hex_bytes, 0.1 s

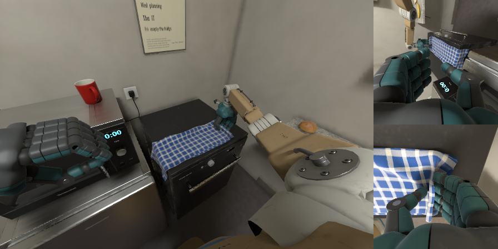R 255 576 691, 2 100 3, 85 -3 52, 15, tips 0 -36 179, 43 4 183, 14 4 183, -14 4 183, -43 4 183. L -235 264 205, 69 52 51, -38 86 -35, 26, tips 0 27 180, 43 -24 183, 14 -24 183, -14 -24 183, -43 -24 183. Head -31 39. Camera 604, 0 63 77, 100 0 0

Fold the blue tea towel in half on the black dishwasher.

801804804800800800FFF80081D7F78008008008008008008008008008008008007FB7FE806800800800D4D800800800800800800800800800800800800800800800800800
